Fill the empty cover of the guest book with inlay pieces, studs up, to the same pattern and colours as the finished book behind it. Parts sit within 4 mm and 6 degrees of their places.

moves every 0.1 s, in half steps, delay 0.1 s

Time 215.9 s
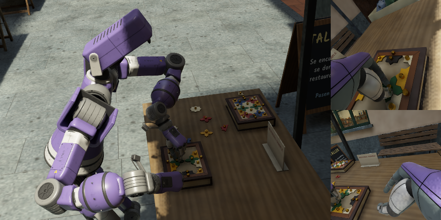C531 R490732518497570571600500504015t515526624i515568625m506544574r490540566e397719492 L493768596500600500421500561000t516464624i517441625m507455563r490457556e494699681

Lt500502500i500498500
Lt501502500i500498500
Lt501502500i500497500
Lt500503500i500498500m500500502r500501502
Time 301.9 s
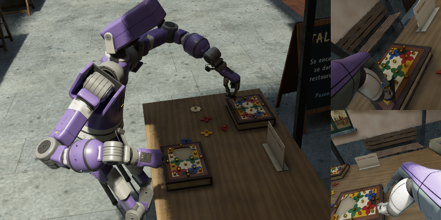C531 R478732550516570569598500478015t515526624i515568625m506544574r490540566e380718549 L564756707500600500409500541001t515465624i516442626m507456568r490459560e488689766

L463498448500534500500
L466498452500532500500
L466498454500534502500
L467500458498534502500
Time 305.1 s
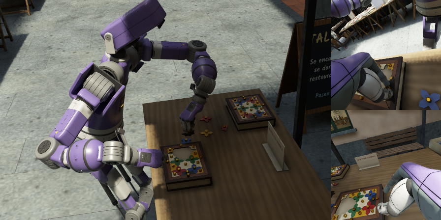C531 R478732550516571569598500478015t515526624i515568625m506544574r490540566e380718549 L506757628500600500576500565001t515465624i516442626m507456568r490459560e522699716

L461508447498532500500e507508423
L467526458500524500500
L478542474500514500500
L489542486t501494498i501506498m500500499r500500499
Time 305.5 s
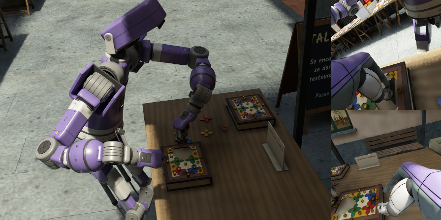C531 R478732550516570569598500478015t515526624i515568625m506544574r490540566e380718549 L498760618500600501587500549001t515465624i516442626m507456568r490459560e524701701

L495532493t501495499i501505499
L500516498500502498500
hold
Lm500500501r500500501
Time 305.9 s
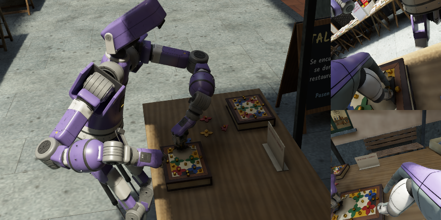C531 R478732550516571569598500478015t515526624i515568625m506544574r490540566e380718549 L497766617500600500588500547001t515465624i516442626m507456567r490459560e523705697

hold
hold
L502500498500498500500
L503502495500496500500
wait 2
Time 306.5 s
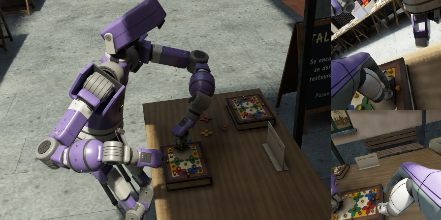C531 R478732550516570569598500478015t515526624i515568625m506544574r490540566e380718549 L498766617500600500588500548001t515465625i516442626m507456568r490459561e523705697

L500502500
L500504500
L500504500
L500504500
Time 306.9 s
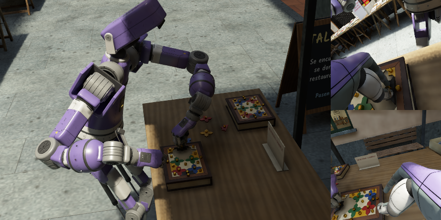C531 R478732550516570569598500478015t515526624i515568625m506544574r490540566e380718549 L498767617500600500588500548001t515465625i516442626m507456568r490459561e523705697

hold
L500504502
hold
L500504500
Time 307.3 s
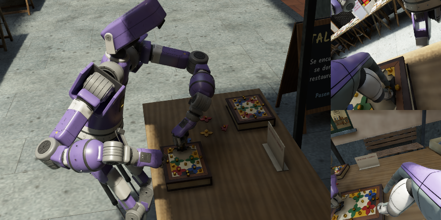C531 R478732550516570569598500478015t515526624i515568625m506544574r490540566e380718549 L498768617500600500588500548001t515465625i516442626m507456568r490459561e523705697

hold
L500502500
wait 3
L500502500
hold
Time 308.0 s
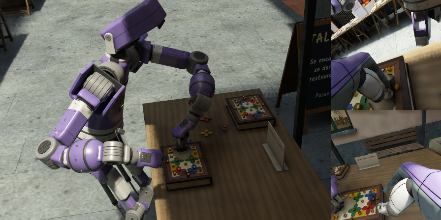C531 R478732550516570569598500478015t515526624i515568625m506544574r490540566e380718549 L498768617500600500588500548001t515465625i516442626m507456568r490459561e522706697

L500502500
hold
hold
Lt500497499i500503499
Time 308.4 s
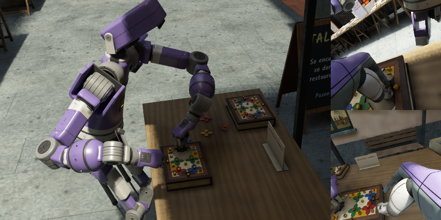C531 R478732550516570569598500478015t515526624i515568625m506544574r490540566e380718549 L498768617500600500588500548001t515465624i516442626m507456568r490459561e522706697

Lt500501500i500501500
Li500499500
Lt500502500i500498500
Lt500502500i500497500
Lt500503500i499497500
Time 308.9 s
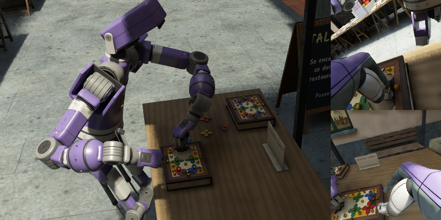C531 R478732550516570569598500478015t515526624i515568625m506544574r490540566e380718549 L498768617500600500588500548003t515467625i516441626m507456568r490459561e522706697

Li499495500m500500501r500500501
Lt500501500i499497500m500500502r500501503
Lr500501504
Lm500500502r500501504
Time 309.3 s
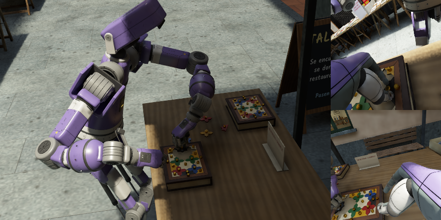C531 R478732550516570569598500478015t515526624i515568625m506544574r490540566e380718549 L498768617500600500588500548008t515470625i515437626m507456569r490459562e522706697

L500498500m500500502
Li500500499m500500502
L500496500m500500502r500500501
L500492500m500500502
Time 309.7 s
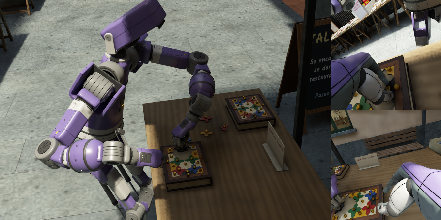C531 R478732550516570569598500478015t515526624i515568625m506544574r490540566e380718549 L498768617500600500588500548008t515470625i515437626m507456572r490460565e522706697

L500488500
L500484500
L500484500
L500482500
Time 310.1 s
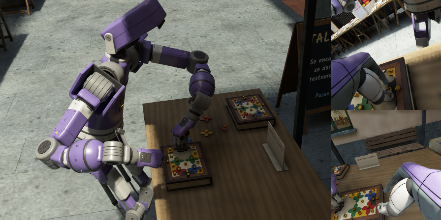C531 R478732550516570569598500478015t515526624i515568625m506544574r490540566e380718549 L498766617500600500588500548008t515470625i515437625m507456574r490460566e523705697

L500486500
hold
hold
hold
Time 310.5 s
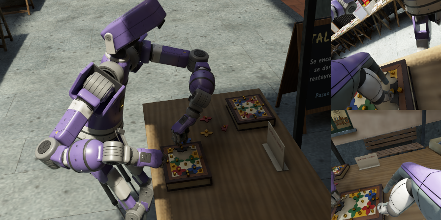C531 R478732550516570569598500478015t515526624i515568625m506544574r490540566e380718549 L498763617500600500588500548008t515470625i515437625m507456574r490460566e523704698

L502494508500494500500t500503500i499497500
L503490516500486502500
L504488522498478500500i500497500e502486540
L505490525498472500500e502484549
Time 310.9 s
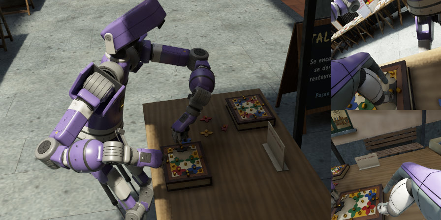C531 R478732550516570569598500478015t515526624i515568625m506544574r490540566e380718549 L498762619500600500584500554012t515472625i515435625m507456574r490460566e523703700

L505492525500468500500
L505496524500466502500
L503498524500464500500
L503500526500464500500
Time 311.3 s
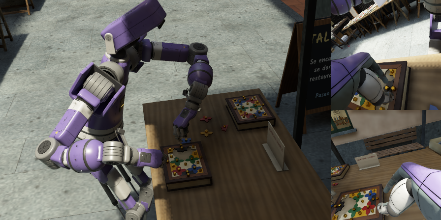C531 R478732550516570569598500478015t515526624i515568625m506544574r490540566e380718549 L499760624500600500569500573013t514472625i515434625m507456574r490460566e523700711

L503500526500464500500
L506500527500466500500
L506500527500466500500e488486543
L506500527500464500500
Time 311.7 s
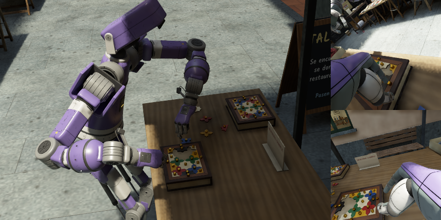C531 R478732550516570569598500478015t515526624i515568625m506544574r490540566e380718549 L500760630500600500547500588013t515472625i515434625m507456574r490460566e521699721

L504498528500464500500
L504500528500464502500
L505498525500466500500
L505500525500466500500
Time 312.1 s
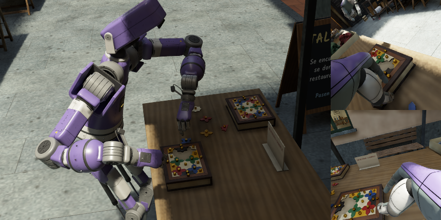C531 R478732550516570569598500478015t515526624i515568625m506544574r490540566e380718549 L501760636500600500522500597013t515472625i515434625m507456574r490460566e518697730

L503506526500466500500
L503512526500464500500
L505520524500466500500
L504526522500466500500
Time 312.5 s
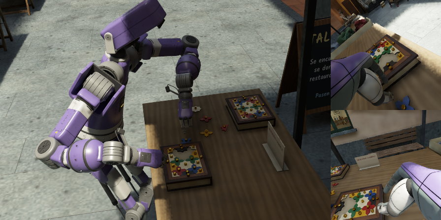C531 R478732550516570569598500478015t515526624i515568625m506544574r490540566e380718549 L502762641500600499497501600013t515472625i515434625m507456574r490460566e513700738

L502532520500470500500
L502536520500474500500
L504536518500482500500
L503530514502490500500e491512508
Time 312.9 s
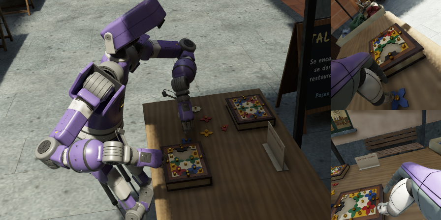C531 R478732550516570569598500478015t515526624i515568625m506544574r490540566e380718549 L503769645499600499476501597013t515472625i515434625m507456574r490460566e509706742

L502518508e498502502
hold
hold
hold
L500506500
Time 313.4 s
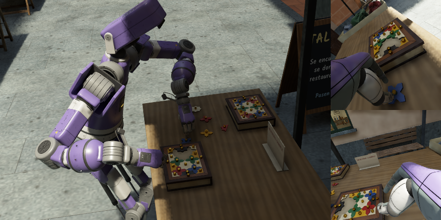C531 R478732550516570569598500478015t515526624i515568625m506544574r490540566e380718549 L503772647500600500474500597013t515472625i515434625m507456574r490460566e507708743

L500512500
L500520500
L500526500
L500526500
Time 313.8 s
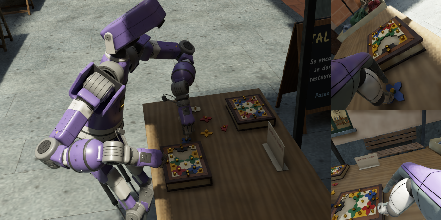C531 R478732550516570569598500478015t515526624i515568625m506544574r490540566e380718549 L503775647500600500474500597013t515472625i515434625m507456574r490460566e507709743

L500522500
L500516500
L500512500
hold
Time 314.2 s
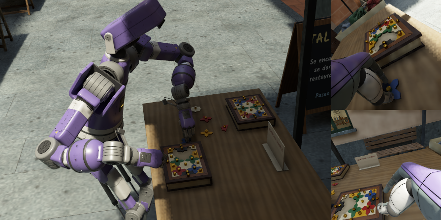C531 R478732550516571569598500478015t515526624i515568625m506544574r490540566e380718549 L503779647500600500474500597013t515472625i515434625m507456574r490460566e506712743

hold
hold
Lt501494500i500504500
hold
Lt500494500i500504500
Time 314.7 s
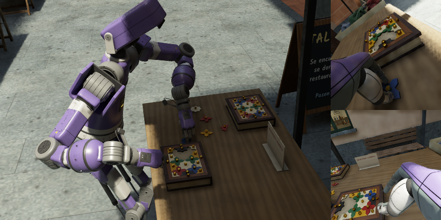C531 R478732550516570569598500478015t515526624i515568625m506544574r490540566e380718549 L503780647500600500474500597010t515470625i515435625m507456574r490460566e506712742

Lt500494500i500504500
L500502500t500495500i500504500
Lt500495499i500504500
Lt500498499
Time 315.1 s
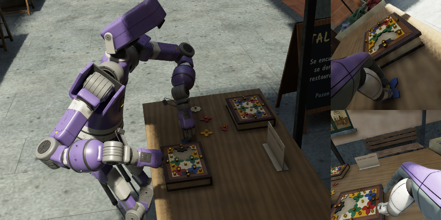C531 R478732550516570569598500478015t515526624i515568625m506544574r490540566e380718549 L503780647500600500474500597002t515464625i515439626m507456574r490460566e506712742

Lt501495498i501504499r500500499
Lt501491497i501508497m500500497r500500497
hold
Lm500500497r500500497
Lm500500497r500500497
L500500500m500500497
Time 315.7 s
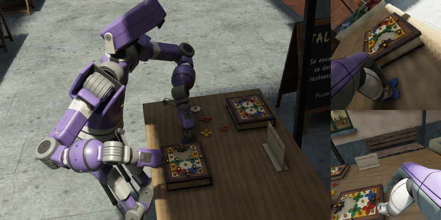C531 R478732550516570569598500478015t515526624i515568625m506544574r490540566e380718549 L503780647500600500474500597000t515463624i516441625m507456571r490460563e506712742

Lm500500497r500500497
hold
L500492500m500500497r500499497
L500476500
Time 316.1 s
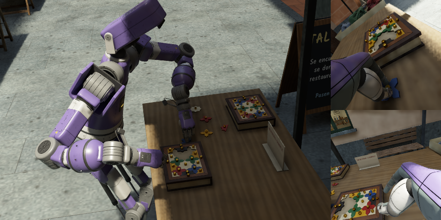C531 R478732550516570569598500478015t515526624i515568625m506544574r490540566e380718549 L503780647500600500474500597000t515463624i516441625m507456568r490460560e506712742

L499456496
L496438493498502500500m500500497r500499498
L493432483500506500500e522466489
L487432466500514500500e534466469
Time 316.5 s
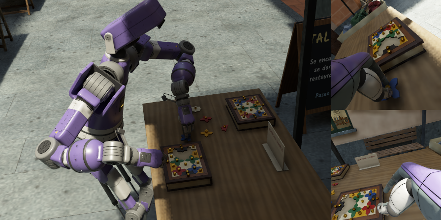C531 R478732550516570569598500478015t515526624i515568625m506544574r490540566e380718549 L503771646500600500474500597000t515463624i516441625m507456565r490459557e507708743

L484446452500524500500m499499499r500499499
L483470448500528500500
L481486447500530500500
L481494445500532500500
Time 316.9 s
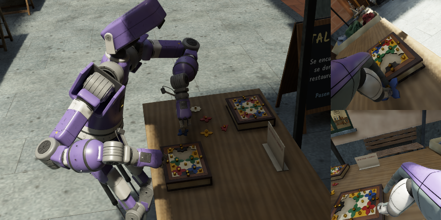C531 R478732550516570569598500478015t515526624i515568625m506544574r490540566e380718549 L500760637500600500489500599000t515463624i516441625m506455563r490457556e515703735

L481498445500532500500
L480500443498532500500
L480502443498532500500e521490431
L482502442500532500500
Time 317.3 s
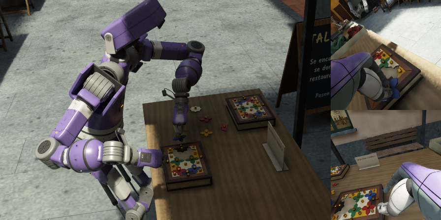C531 R478732550516571569598500478015t515526624i515568625m506544574r490540566e380718549 L496760626500600500513500599000t515463624i516441625m506455563r490457556e520702721

L483508444500528500500
L484520452500522500500
L487528468500514500500
L492526481
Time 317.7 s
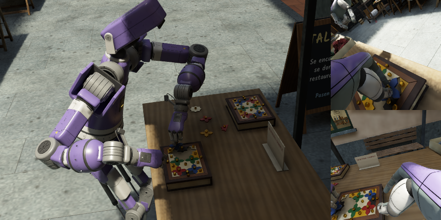C531 R478732550516571569598500478015t515526624i515568625m506544574r490540566e380718549 L492762614500600500533500595000t515463624i516441625m506455563r490457556e523701706

L496518489498502500500
hold
hold
hold
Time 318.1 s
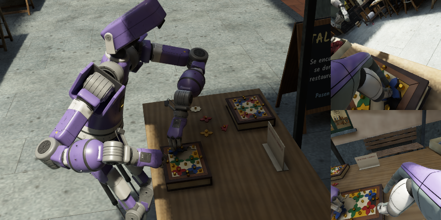C531 R478732550516571569598500478015t515526624i515568625m506544574r490540566e380718549 L491766611500600500536500593000t515463624i516441625m506455563r490457556e523704703

L500502502
L500504502
L500506500
L500506500
L500504500
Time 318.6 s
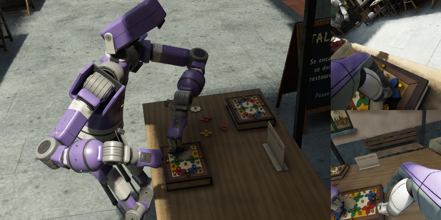C531 R478732550516570569598500478015t515526624i515568625m506544574r490540566e380718549 L491766611500600499535501594000t515463624i516441625m506455563r490457556e523705703

hold
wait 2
L500502500
hold
L500504500
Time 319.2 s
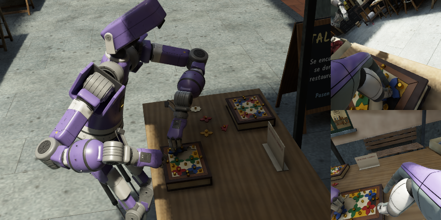C531 R478732550516570569598500478015t515526624i515568625m506544574r490540566e380718549 L491767611500600499535501593000t515463624i516441625m506455563r490457556e523705703

hold
L500504498
L500500500
hold
